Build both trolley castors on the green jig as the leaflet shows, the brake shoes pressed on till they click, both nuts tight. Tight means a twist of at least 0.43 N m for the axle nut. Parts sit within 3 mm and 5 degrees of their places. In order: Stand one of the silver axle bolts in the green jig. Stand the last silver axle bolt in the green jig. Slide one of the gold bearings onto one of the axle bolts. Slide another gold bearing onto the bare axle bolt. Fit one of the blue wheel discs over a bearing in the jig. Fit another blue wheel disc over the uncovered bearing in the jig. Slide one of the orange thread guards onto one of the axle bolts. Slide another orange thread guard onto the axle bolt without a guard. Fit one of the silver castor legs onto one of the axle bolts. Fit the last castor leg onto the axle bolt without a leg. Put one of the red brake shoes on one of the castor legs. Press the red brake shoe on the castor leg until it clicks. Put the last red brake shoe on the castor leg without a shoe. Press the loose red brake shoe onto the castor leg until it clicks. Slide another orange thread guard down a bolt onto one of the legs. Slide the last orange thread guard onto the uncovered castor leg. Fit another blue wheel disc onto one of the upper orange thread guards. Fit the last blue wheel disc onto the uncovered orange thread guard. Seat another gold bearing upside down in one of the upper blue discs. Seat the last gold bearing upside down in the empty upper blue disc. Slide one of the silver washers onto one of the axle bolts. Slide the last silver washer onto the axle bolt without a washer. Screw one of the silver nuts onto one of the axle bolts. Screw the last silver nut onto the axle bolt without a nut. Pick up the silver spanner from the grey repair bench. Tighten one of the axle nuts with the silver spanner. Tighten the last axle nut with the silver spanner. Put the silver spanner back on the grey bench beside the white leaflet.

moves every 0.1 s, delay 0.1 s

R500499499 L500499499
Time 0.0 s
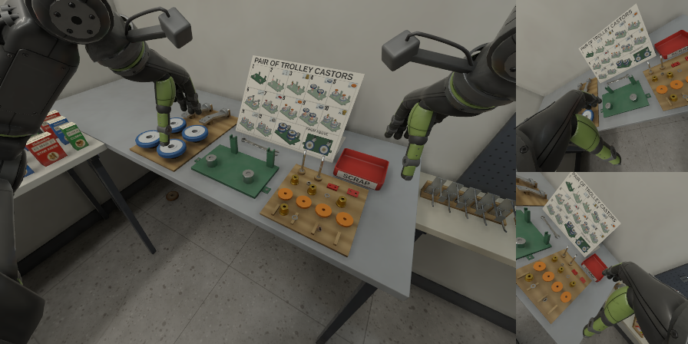C542 R559556329499600500524500597096t515488623i521606624m504606625r487607622l472604602e614538271 L462551346500600500475500403096t515512623i521394624m504394625r487393622l472396602e397550312 E514542

B501502499
B503508496
B506517491
B509526487
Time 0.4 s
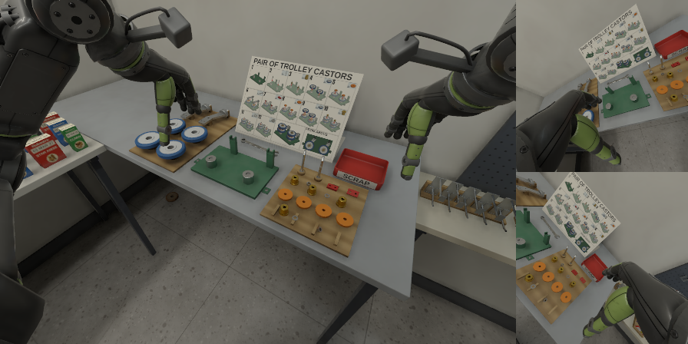C542 R559556330499600500524500597096t515488623i521606624m504606625r487607622l472604602e614538272 L461550347499600500475500403096t515512623i521394624m504394625r487393622l472396602e396550312 E514542

B512533483
B515540480
B517546476
R500499499 B519552473
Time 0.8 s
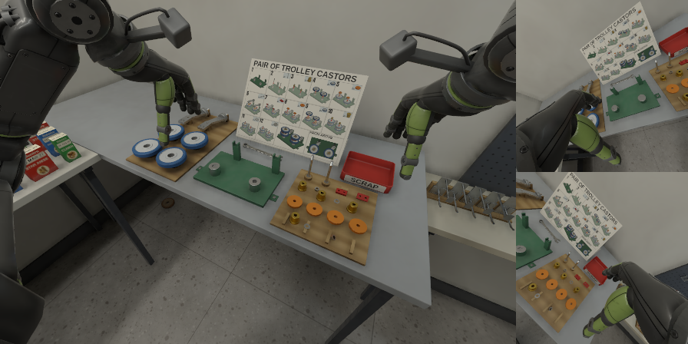C542 R559556330499600500524501597096t515488623i521606624m504606625r487607622l472604602e616538271 L461551347500600500475500403096t515512623i521394624m504394625r487393622l472396602e398550310 E514542

B521556471
B523559469
B524562468
B524563467
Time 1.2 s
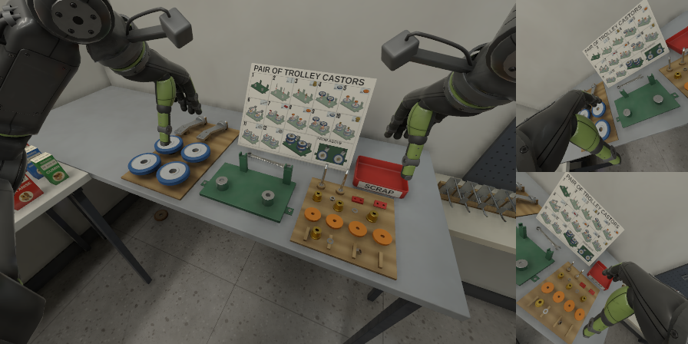C542 R559556330499600500524501597096t515488623i521606624m504606625r487607622l472604602e617538271 L462551347500600500475500403096t515512623i521394624m504394625r487393622l472396602e399550310 E514542

B524563467
B524562468
B523560469
B521556471
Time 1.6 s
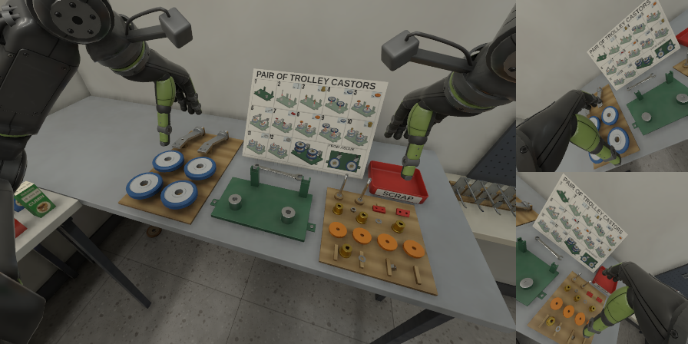C542 R559556329500600500524501597096t515488623i521606624m504606625r487607622l472604602e617538270 L462551347500600500475500403096t515512623i521394624m504394625r487393622l472396602e399550309 E514542

B519551473
B517546476
L503498497 B515540479
B512533483
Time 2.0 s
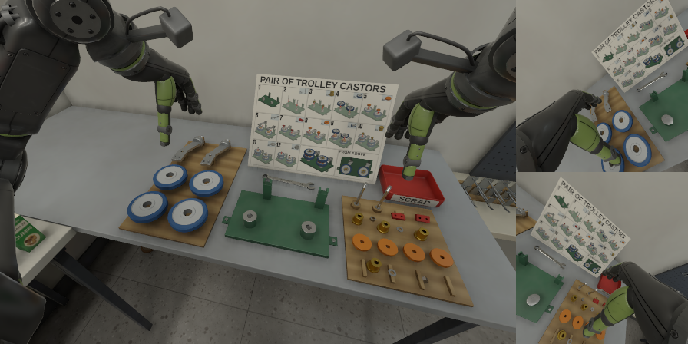C542 R560556329500600499525501597096t515488623i521606624m504606625r487607622l472604602e617538270 L462551346500600500475500403096t515512623i521394624m504394625r487393622l472396602e399550310 E514542

B509525487
B506517492
B503508496
hold
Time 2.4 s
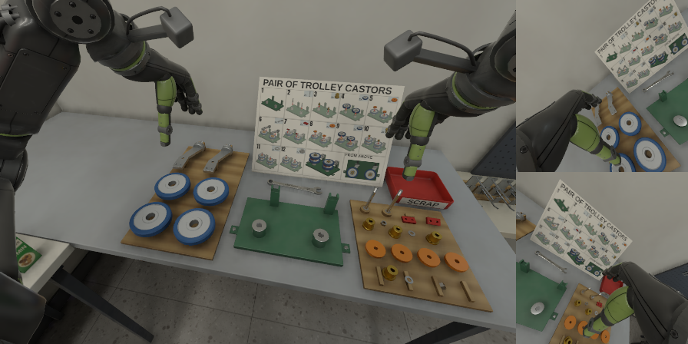C542 R560556329500600499525501597096t515488623i521606624m504606625r487607622l472604602e616538270 L462551346500600500475500403096t515512623i521394624m504394625r487393622l472396602e399550312 E514542

hold
hold
hold
L498500500
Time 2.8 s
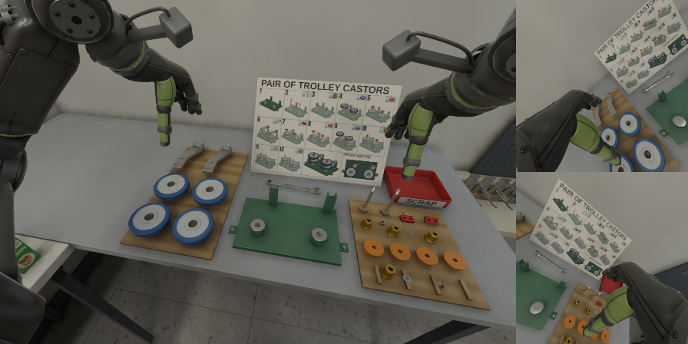C542 R559556329499600500524501597096t515488623i521606624m504606625r487607622l472604602e614538271 L462550346500600500475500403096t515512623i521394624m504394625r487393622l472396602e397550313 E514542

E491504
R501499498 E470512
E449520
E442523
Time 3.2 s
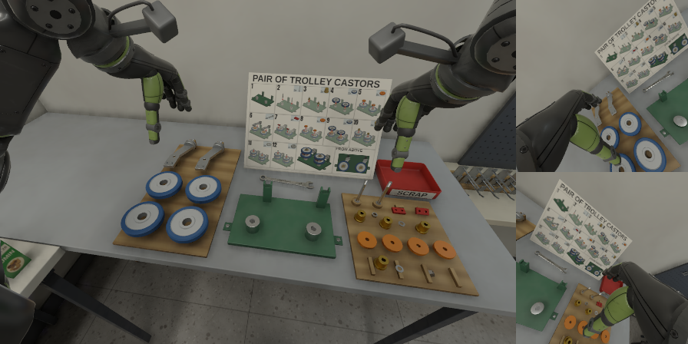C544 R553555333500600499518501598096t515488623i521606624m504606625r487607622l472604602e612538279 L454550344500600500482500402096t515512623i521394624m504394625r487393622l472396602e392550306 E511544

E457518
hold
hold
hold
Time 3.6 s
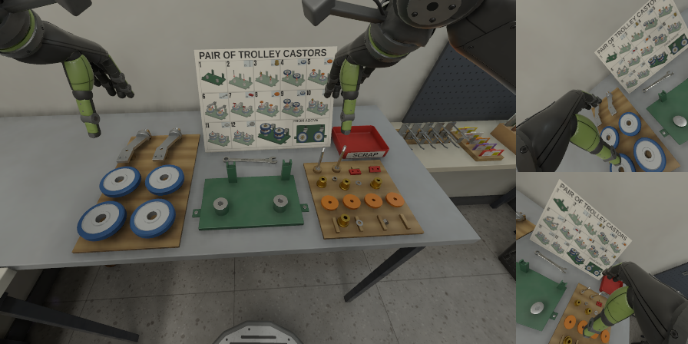C548 R534554342500600499500501600096t515488623i521606624m504606625r487607622l472604602e602537299 L435549335500600500499500400096t515512623i521394624m504394625r487393622l472396602e381548287 E500548

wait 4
Lt500503499i500496498m500499499
Lt499510495i500489494m500492496r500496498l500498499
Lt499517491i500483490m500488493r500492495l499493495
Lt501519487i500479485m500481487r500483489l499487490
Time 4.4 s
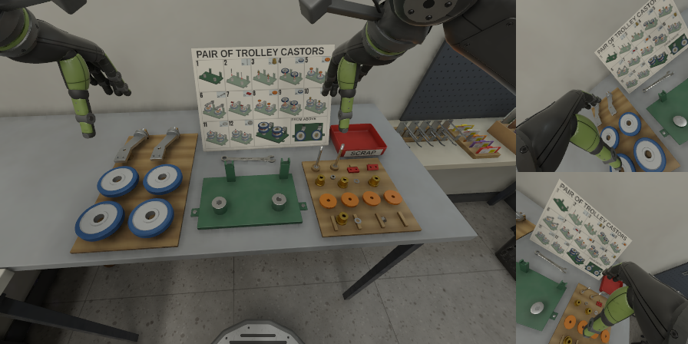C548 R534554343500600499500501600096t515488623i521606624m504606625r487607622l472604602e602537299 L435549335500600500500500400096t514519620i521390622m504389623r487391620l472394601e381548286 E500548

Lt502514489m500487490r500482487l499486488
Lt500508492i500491491m500491492r500487490l498486486
Lt500503496i500496495m500495495r500493494
Lt498501498r500497497
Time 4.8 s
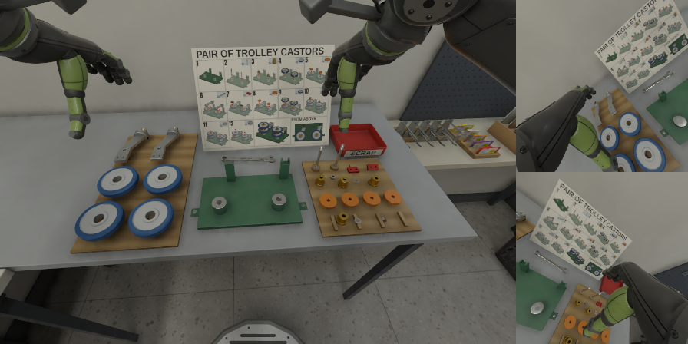C548 R534554343500600499500501600096t515488623i521606624m504606625r487607622l472604602e602537299 L435549335500600500500500400096t515536607i521371608m504373610r487371607l470377587e381548286 E500548

Lt500500499i500500499l500498498
Ri499500500m500495500r500499500 Lm500499500
Ri497500500m500471496r500482501l500495503
Ri496500500m501447477r501452490l503467506
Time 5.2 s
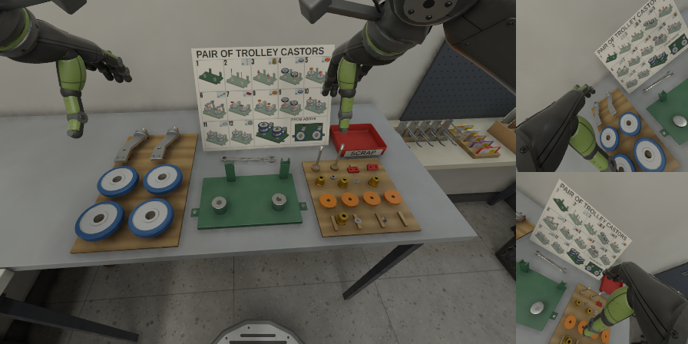C548 R534554343500600499500501600096t515488623i520606624m504602625r487605622l472604602e602537299 L435549335500600500500500400096t515536606i521370607m504370608r487369605l470376584e381548286 E500548

Ri495500500m502449460r502439461l507440489
Rm502472457r502459450l507445459
Rm501491473r501485464l502474455
Rm500499490r501498482l501496472
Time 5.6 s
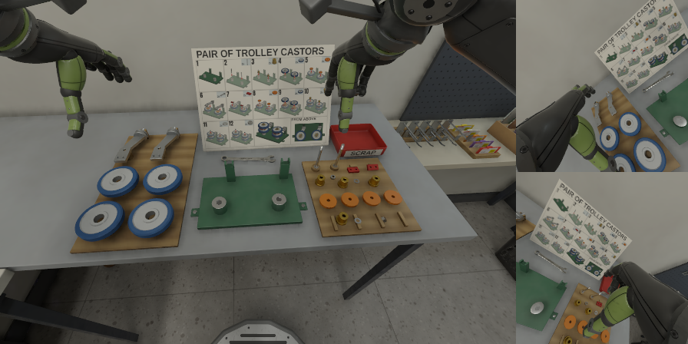C548 R534554342500600499500501600072t515488623i515605624m506545580r489541578l479538577e602537299 L435549335500600500500500400096t515536606i521370607m504369608r487369605l470376584e381548286 E500548

Rm500499497l500500493
Rr500501496l501500498
Rt500501501i500498501r500501498l500501498 Lt500499501i500501501m500502501r500501501l500501501
R503503501500497501500t500512501i500483499 L498504500500503500500t500492508i500512510m500512510r500512510l502511511
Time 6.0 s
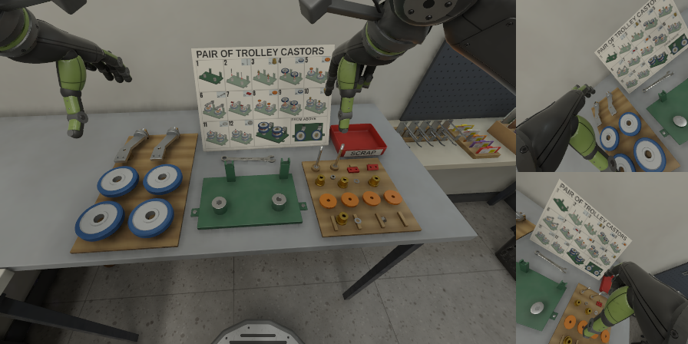C548 R534554343500600499500501600072t515488623i515605624m506543575r490540567l479538562e602537299 L435549335500600500500500400096t515536606i521370607m504370608r487369605l470376584e381548286 E500548

R506509505501491502500 L494512501500506500500t500488510m500512510l502511511e488502483
R511517510501483504500t500513501i500488494 L487524504500512500500i500512509m500512509r500512509l501506505e480507471
R516525515500476506500i501488484 L481535506501517500500t500492505i500505504m500506504l500502502
R518529518499471508500t500504497i501489485 L477543507501520500500t500495503i500505503m500504503r500504503
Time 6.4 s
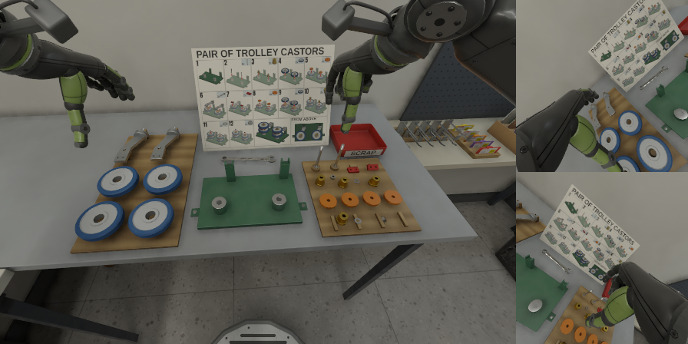C548 R537560346496600499482500598047t515502625i515586620m506543574r490541566l478539560e606542296 L431557337500600499487499401096t515525616i521384618m504383619r487383616l472389597e376550280 E500548

R519531519499470508500t500506492i501490490 L476545507500520500500t500496502m500502501
R519531520499470508500t500511484i501490498 L476544508500520500500t500501500i500504502m500503501
R519531520498470508500t500510484i501489500 L476544508501521500500t500493502i500508503m500505501
R518531520497470507500t501510490i501495500 L475545508501521500500t500501500i500499500m500499500
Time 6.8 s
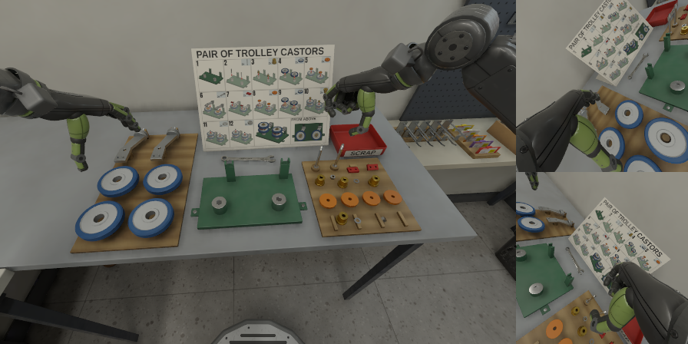C548 R544573354486599493441498581028t516513613i517570608m506543574r490541566l478539560e614555289 L420576341499600500457499410096t515521618i521388621m504387621r487386618l472389598e369556264 E500548

R518531520496470506500t501509496i500497500 L475545507501521500500t500496501i500501500m500501500
R517530519496470505500t501512499 L476543507501520500500t500502499i500496498m500498499
R516529519496471505500t500502499i501495498m500500499r500500499l501500499 L477541507501519501500
R513523515496477504500t501500500i500499500m500501500r500499500 L482534506500516501500
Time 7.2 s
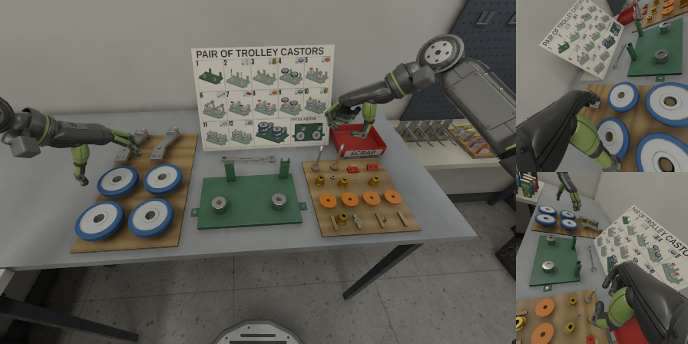C548 R552587363483596479413495548014t517526606i517566608m506543574r490541566l478539560e608562295 L410596344500600501432500427096t515518619i521389620m504387621r487386618l472389598e367559258 E500548

R509516509497484502500t501501500 L488523504500511500500t500501500i500499500
R506507504499491501500t501503500m500500501r500500501 L494512501500506500500
R503501500t500503500
Rt500506498i501493497m500500498r500501499l500500499 L501499498501501501500
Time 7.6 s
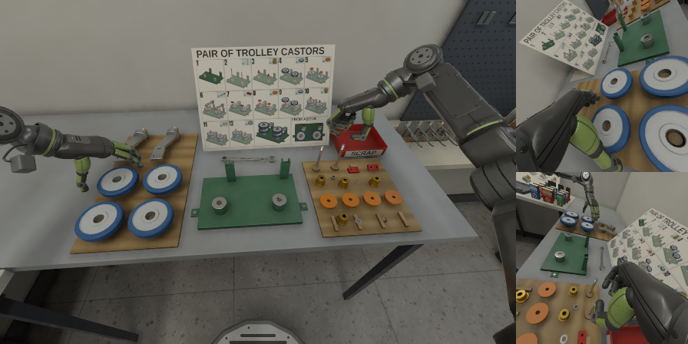C548 R555593366484595472405493529012t518527606i517565608m506543574r490540566l479539559e597563303 L405605346500600500422500437096t515519619i521387620m504387621r487386618l472389598e369563260 E500548

Rt500501500i500499500m500501500r500501500l500500501
Rt500500501i500502501m500500501r499500500l500500501
Rt500499501m500500501r500500501
hold
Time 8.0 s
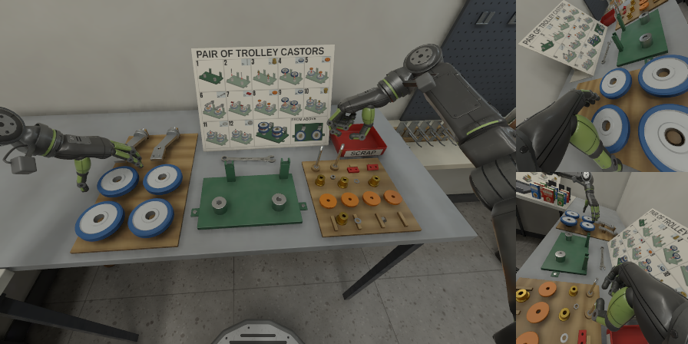C548 R555593366484595472405493530010t517529606i518564608m506544574r490540566l479539560e597563303 L405605346499600501422500438096t515519619i521387620m504387621r487386618l472389598e368563260 E500548

hold
L501498498
R502499498 L501497498
L501497498
R501499498
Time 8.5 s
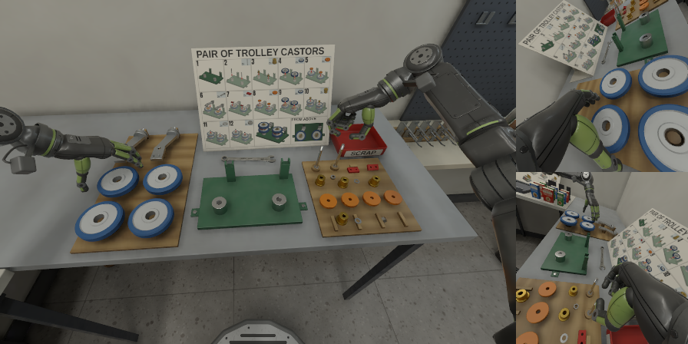C548 R555593366485595472405493530010t517529606i518565608m506544574r490541567l479539560e597563303 L405605346499600501422500438096t515519619i521387620m504387621r487386618l472389598e368563260 E500548

hold
hold
R501507499
R501516499 L501499499
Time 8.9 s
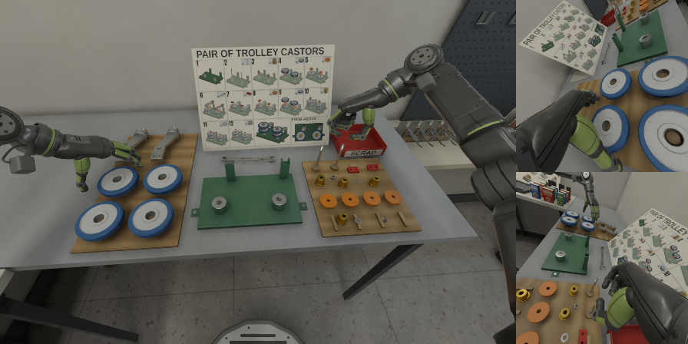C548 R555593366485595472405493530010t517529606i518565608m506544574r490541567l479539560e597563303 L405605346499600501422500438096t515519619i521387620m504387621r487386618l472389598e368563260 E500548

R501523499
R501525500
R501525500500500499500e498506500
R501523499
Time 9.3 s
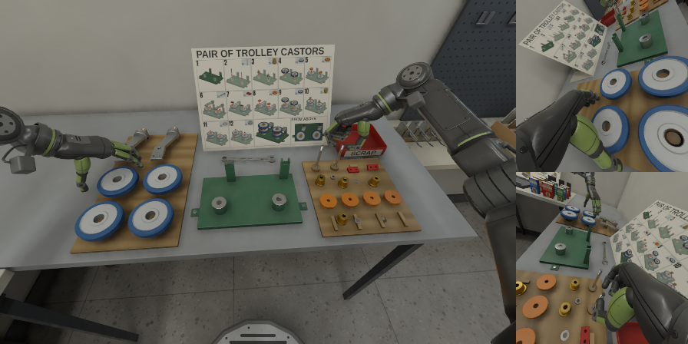C548 R556604366485595472405493530010t517529606i518565608m506544574r490541567l479539560e596567303 L405605346499600501422500438096t515519619i521387620m504387621r487386618l472389598e368563260 E500548

R501519499
R500515499
R500508499
hold
